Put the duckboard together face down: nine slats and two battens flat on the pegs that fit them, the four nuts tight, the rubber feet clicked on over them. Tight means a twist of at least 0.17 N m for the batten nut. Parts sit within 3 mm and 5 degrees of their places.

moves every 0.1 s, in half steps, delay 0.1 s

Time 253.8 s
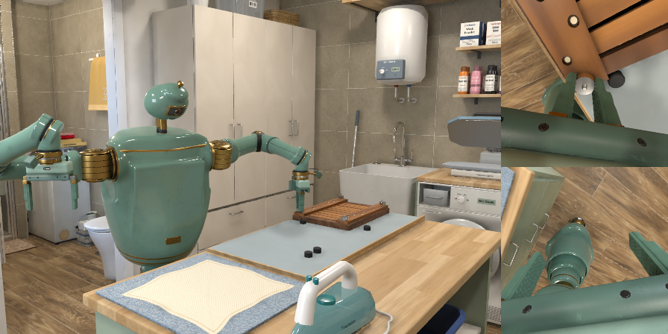C508 R363573561500600500400500491110e303547588 L552609704500600500518500402022e510543763

L500500500500606500500e499524503
L500500500500618500500
L500500500500620500500e499528503
L500500500500620500500
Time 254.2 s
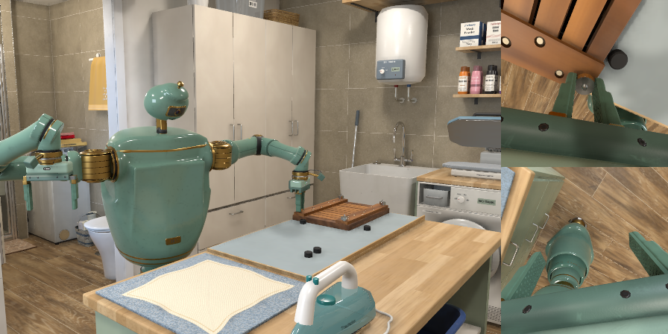C508 R363573561500600500400500490110e303547588 L552609704500600500446500416022e509547763

L500500500500620500500e500528500
L500500500500620500500
L500500500498620501500e499528498
L500500500498620501500
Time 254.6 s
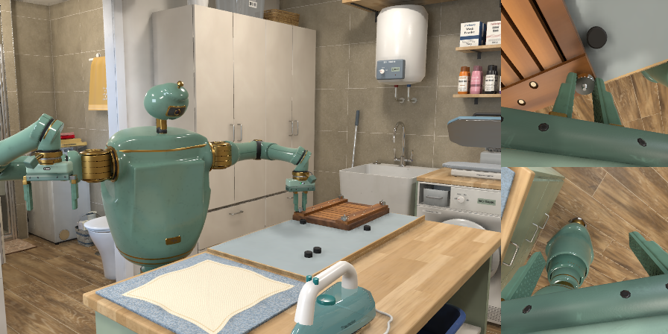C508 R363573561500600500400500490110e303547588 L552609704500600500401500488022e509553763

L500500500500622500500e499532498
L500500500500622500500
L500500500500620500500e501530497
L500500500500620500500
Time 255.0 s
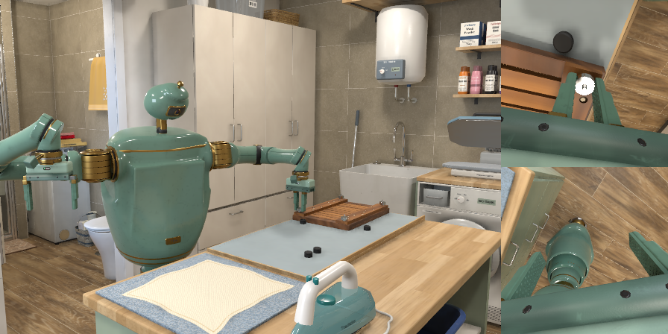C508 R363573561500600500400500491110e303547588 L552609704500600500428500570022e509559763

L500500500498620501500e498532494
L500500500500620500500
L500500500500620500500e498534494
L500500500500622500500
